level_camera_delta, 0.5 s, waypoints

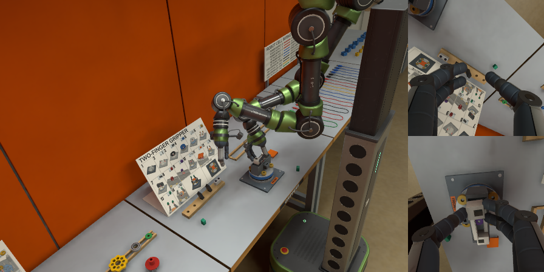R 156 936 1167, 1 100 0, -77 0 63, 20, tips 0 -20 145, 12 17 147, -12 18 146. L -3 802 1012, 0 100 0, -16 0 -99, 27, tips 0 23 146, 12 -21 147, -12 -22 146. Base. Camera 1883, -6 56 83, 99 10 0

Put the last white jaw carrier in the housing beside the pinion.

R500503501499506503485t500508497i500492497m500493498 L500500500500500500501t500500500i500501500m500500500 B500500500
